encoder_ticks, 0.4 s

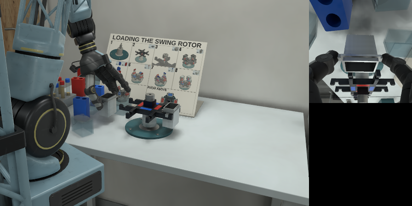R joints -11 16 32 126 -36 55 52, 472 219 87, 14 -35 -93, 95 30 3, 79, tips 0 -53 176, 30 102 173, 0 49 178, -30 102 173. Torso joints 355. Base. Camera -278 -663 514, 70 61 -36, 67 -74 3
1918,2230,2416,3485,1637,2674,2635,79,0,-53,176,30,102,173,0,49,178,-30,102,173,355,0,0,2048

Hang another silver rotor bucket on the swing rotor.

1947,2171,2420,3457,1693,2724,2547,64,0,-45,175,30,98,175,0,36,177,-30,95,176,355,0,0,2048
